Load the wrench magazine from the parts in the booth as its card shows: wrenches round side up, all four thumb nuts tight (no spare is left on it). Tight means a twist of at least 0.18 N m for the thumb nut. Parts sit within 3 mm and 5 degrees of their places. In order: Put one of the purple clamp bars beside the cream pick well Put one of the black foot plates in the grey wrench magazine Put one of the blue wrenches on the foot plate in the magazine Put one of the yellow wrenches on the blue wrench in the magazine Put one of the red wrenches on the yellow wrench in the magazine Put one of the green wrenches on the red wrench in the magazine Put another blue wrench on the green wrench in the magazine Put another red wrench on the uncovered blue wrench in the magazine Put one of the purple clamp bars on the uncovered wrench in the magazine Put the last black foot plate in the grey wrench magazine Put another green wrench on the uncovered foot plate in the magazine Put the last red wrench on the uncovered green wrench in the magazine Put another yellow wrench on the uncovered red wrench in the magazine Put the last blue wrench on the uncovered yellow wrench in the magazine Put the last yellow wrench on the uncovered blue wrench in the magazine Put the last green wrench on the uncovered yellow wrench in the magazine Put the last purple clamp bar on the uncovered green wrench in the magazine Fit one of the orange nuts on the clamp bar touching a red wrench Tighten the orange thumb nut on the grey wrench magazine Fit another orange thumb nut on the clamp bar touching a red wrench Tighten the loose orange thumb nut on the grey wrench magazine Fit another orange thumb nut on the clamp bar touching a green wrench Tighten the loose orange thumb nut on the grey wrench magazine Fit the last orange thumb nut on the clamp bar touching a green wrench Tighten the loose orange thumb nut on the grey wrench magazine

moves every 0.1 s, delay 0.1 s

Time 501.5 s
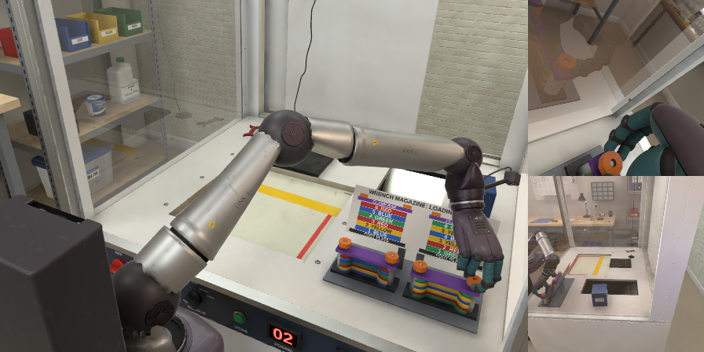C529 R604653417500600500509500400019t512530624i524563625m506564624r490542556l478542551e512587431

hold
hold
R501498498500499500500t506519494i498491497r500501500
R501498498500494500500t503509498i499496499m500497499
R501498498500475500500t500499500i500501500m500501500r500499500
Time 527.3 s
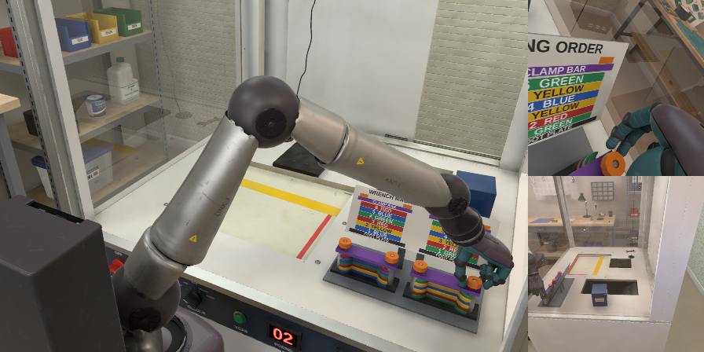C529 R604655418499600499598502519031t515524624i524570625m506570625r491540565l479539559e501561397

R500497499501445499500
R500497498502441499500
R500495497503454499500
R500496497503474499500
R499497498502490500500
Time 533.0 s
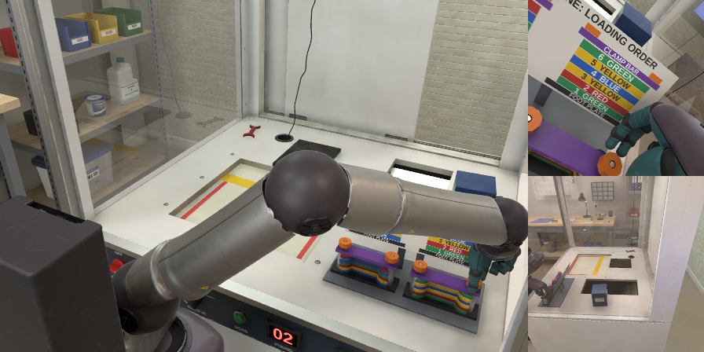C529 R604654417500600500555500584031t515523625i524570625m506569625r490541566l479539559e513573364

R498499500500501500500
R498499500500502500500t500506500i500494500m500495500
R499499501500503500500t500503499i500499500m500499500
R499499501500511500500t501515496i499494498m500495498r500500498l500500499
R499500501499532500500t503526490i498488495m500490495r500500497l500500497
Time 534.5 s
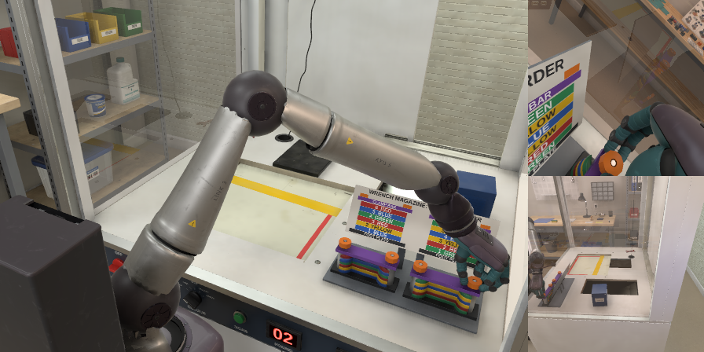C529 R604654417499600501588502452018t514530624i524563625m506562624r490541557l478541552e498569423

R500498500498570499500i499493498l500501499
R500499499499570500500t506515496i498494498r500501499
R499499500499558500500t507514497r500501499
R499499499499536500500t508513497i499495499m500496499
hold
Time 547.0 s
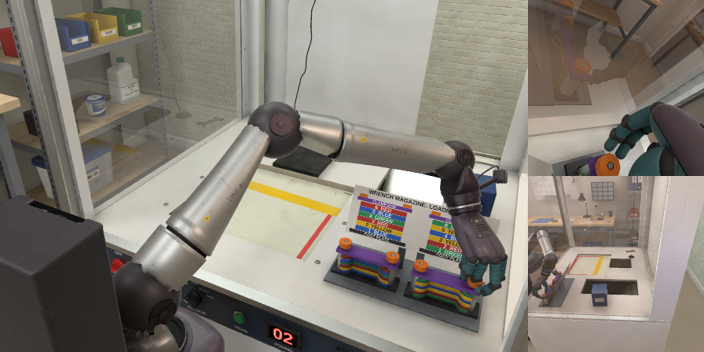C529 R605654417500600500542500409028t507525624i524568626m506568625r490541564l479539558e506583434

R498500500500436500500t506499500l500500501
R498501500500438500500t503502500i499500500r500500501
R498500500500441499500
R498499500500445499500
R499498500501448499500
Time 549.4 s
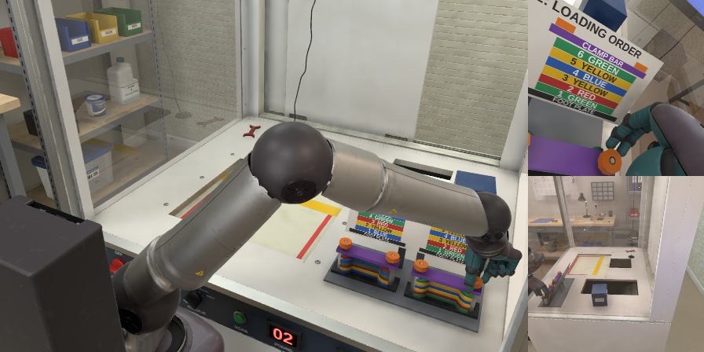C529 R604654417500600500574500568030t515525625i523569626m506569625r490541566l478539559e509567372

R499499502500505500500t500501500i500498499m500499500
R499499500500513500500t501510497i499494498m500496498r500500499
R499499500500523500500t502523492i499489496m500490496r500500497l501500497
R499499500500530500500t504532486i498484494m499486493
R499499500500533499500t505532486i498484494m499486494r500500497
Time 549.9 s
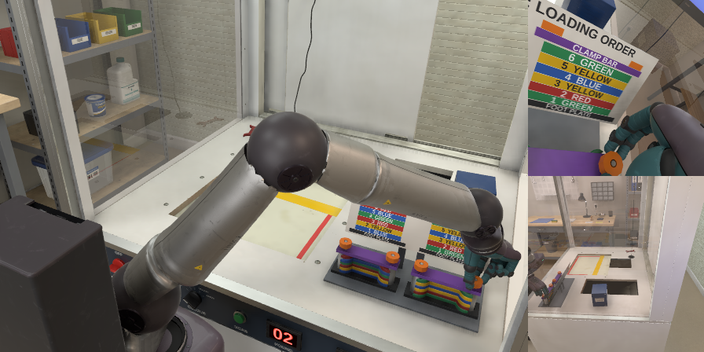C529 R604654418499600500583501556019t514530624i524563625m506564625r490541565l479539558e507564377

R499498499500534499500i497484495m499485494r500500497l500500498
R500498498500534499500t510530488i497485495l500500498
R500498498499535500500t512527490i497487496m499485494r500500497l500501498
R500498497499535500500t515522493i497491497m499488496r500500497l501501498
R500498498499535500500t516516495i497493498m500491497l500501498
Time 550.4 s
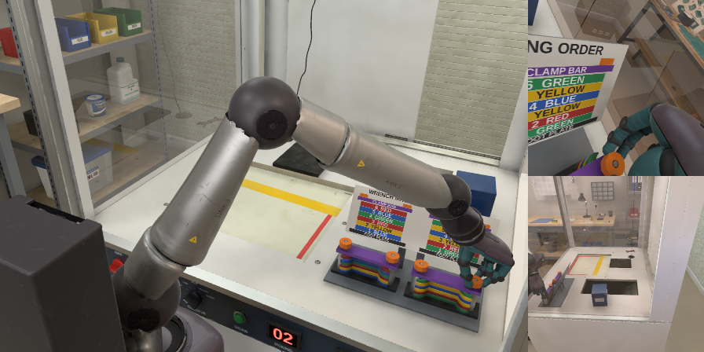C529 R604654418499600501599501510016t506532623i525561625m506565625r491540560l479540554e501561398

R500498499499535499500t515511497i497494498m500495498r499501497l500501498
R500498500499535499500t513507499i497495498m500497499
R499498499499535499500t509506499i498497499m500497499l500501499e497518541
R499498497500535500500t509508498i498496499m500495498r500502499
R499499499500535500500t509515496i498493498m500493497
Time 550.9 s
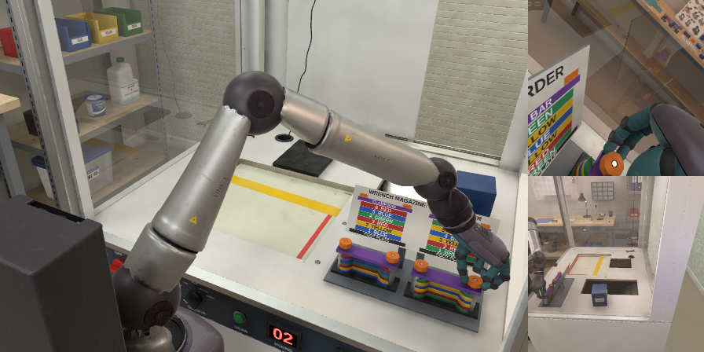C529 R605654418500600500592500460020t512529624i524563625m506565625r490541557l478541552e497566420

R499499499499535500500t507519494i498490496m500491496
R499499499499535500500t506521493i498489496
R499499499500535500500t507522493i498489496m499490496
R498499498500535500500t510523492i497489497
R498499498500535500500t512523492i497488496m499488495
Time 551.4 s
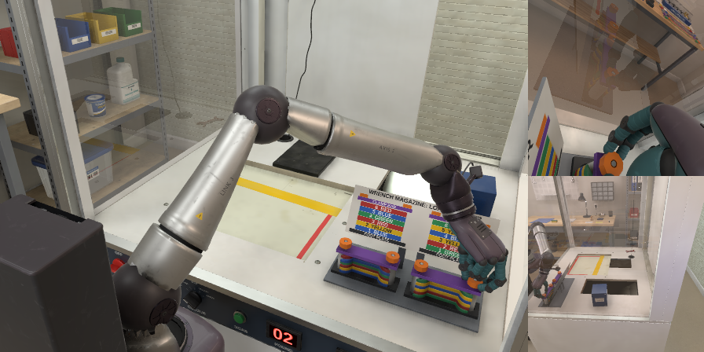C529 R605654418500600500556500417018t511531624i524562625m506565625r490543556l478542551e502578432

R497499497500535500500i497489496
R499499499500534500500t514521493m500492497
R500500499500532501500t514519494i498489497m500495498
R500500499500523501500t515517495i498490497m500496498
R498500498t511516495i498491497
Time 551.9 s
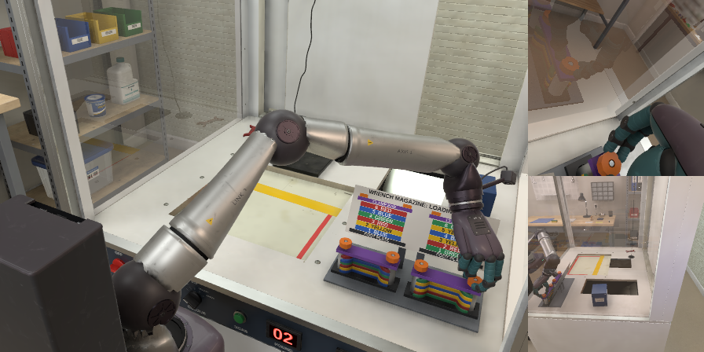C529 R605654418501600499514499401018t512530624i524563625m506563624r490543556l478542551e510588434

Rt509514496i497493498m500495498
R498500498501502500500t509513496
R498500498t510515496i497492497
Rt510516495i498491497m499494498
Rt505508498i499495499m500497499
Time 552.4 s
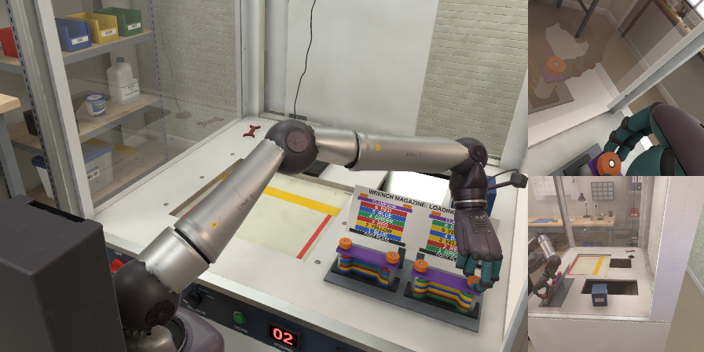C529 R604654418500600499504499400019t514529624i523563626m506563624r490543556l478542551e513591434

Rt499500500i500500501m500501500
Rt499498500i500502500m500503500
Rt500496500i500504500m500505500
R500497500t501495500i500508499m500506500r500499502l500499501
R500490500t502495500i500506500m500504501r500498504l500498504
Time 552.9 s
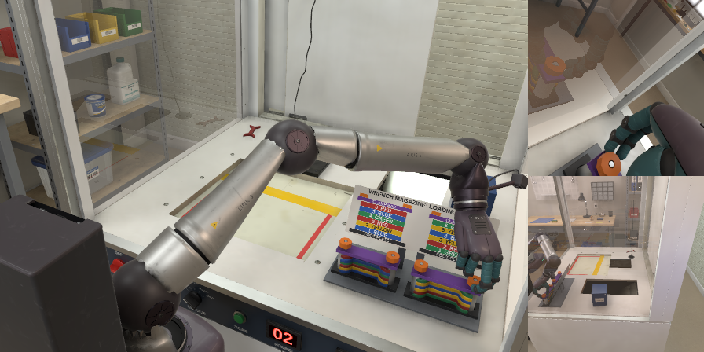C529 R604654418500600500503500400026t513525624i523567626m506567624r490543556l478542551e513591433

R498482500500499500500t502498500m500503501r500499503l500499503
R495475500500496500500r500499506l501499506
R488469499500492500500i500499500l501499504
R480465498500487500500r500499505l501499504
R472461497500483500500r500500502
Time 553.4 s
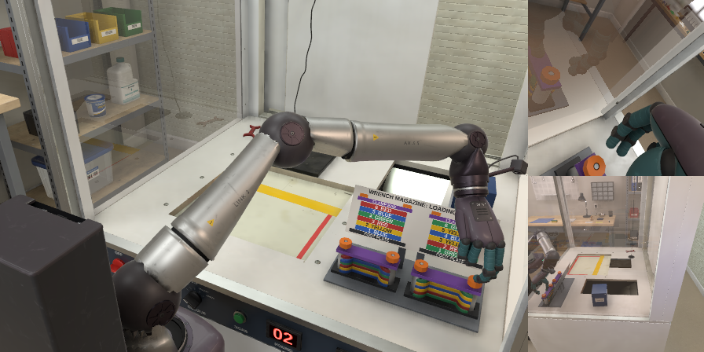C529 R603645418500600500509500400033t515523624i523571626m506570625r490541564l479539558e511587433

R466461497500481500500r500500502l500500501
R464462497500480500500r500500501
R466465496500481500500
R471470496500484500500
R477477497500488500500
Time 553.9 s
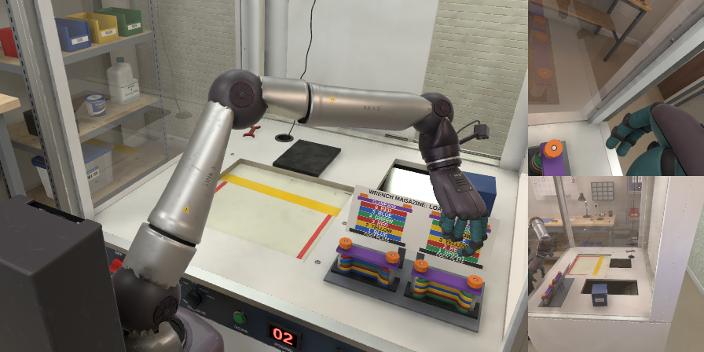C529 R588628417500600500538500408033t515523624i523571626m506571625r490540566l479539560e487565428

R484485499500492500500
hold
hold
hold
hold
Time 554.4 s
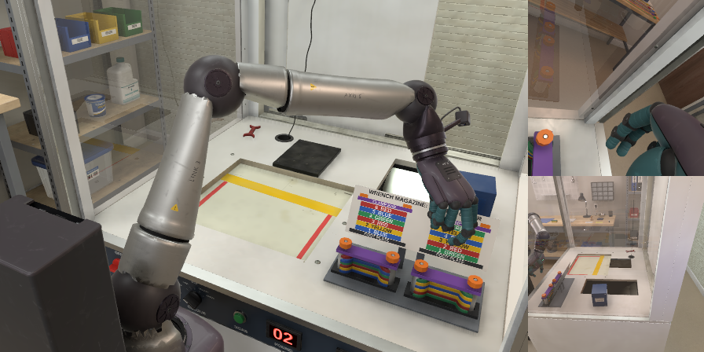C529 R584624417500600500545500411033t515523624i523571626m506571625r490540566l479539560e482561426

hold
hold
hold
R500500499
hold
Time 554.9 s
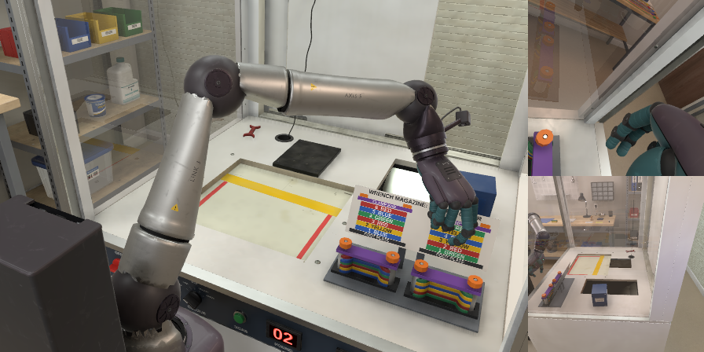C529 R584624417500600500545500411033t515523624i523571626m506571625r490540566l479539560e482561426

hold
hold
hold
hold
hold
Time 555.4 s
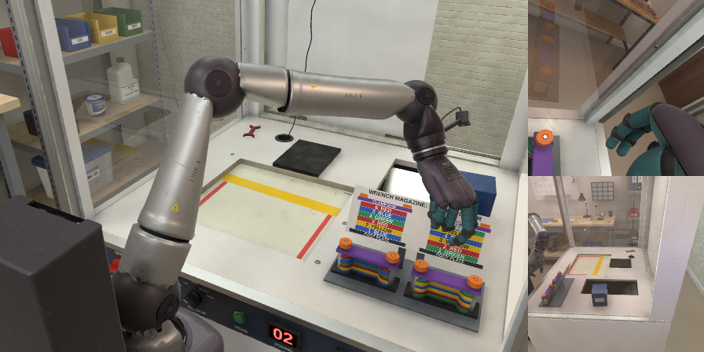C529 R584624416500600500545500411033t515523624i523571626m506571625r490540566l479539560e482561426

done
